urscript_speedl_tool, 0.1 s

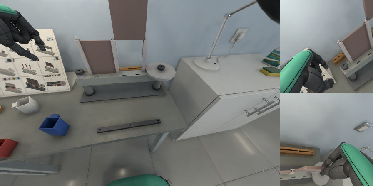R -36 -20 396, 0 100 -7, 33 7 94, 0, tips 12 37 126, 17 48 124, 6 44 68, -10 41 60, -22 40 55. L -298 131 275, 8 98 18, 4 17 -98, 17, tips 15 -24 125, 15 -69 126, 6 -44 75, -10 -40 66, -21 -39 60. Base. Head -8 30. Camera 403, 3 74 67, 100 -4 0

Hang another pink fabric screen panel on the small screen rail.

speedl(in_tool([-0.004, 0.008, 0.015, 0.00, 0.00, 0.00]), a=5) # right
rq_move(255) # right
set_thumb([0.000, 0.000, 0.000]) # right
set_index([0.000, 0.000, 0.000]) # right
set_middle([0.000, 0.000, 0.000]) # right
set_ring([0.000, 0.000, 0.000]) # right
set_little([0.000, 0.000, 0.000]) # right
speedl(in_tool([0.000, 0.000, 0.000, 0.00, 0.00, 0.00]), a=5) # left
rq_move(211) # left
set_thumb([0.000, 0.000, 0.000]) # left
set_index([0.000, 0.000, 0.000]) # left
set_middle([0.000, 0.000, 0.000]) # left
set_ring([0.000, 0.000, 0.000]) # left
set_little([0.000, 0.000, 0.000]) # left
set_base([0.000, 0.000, 0.00])
set_head([0.00, 0.00])
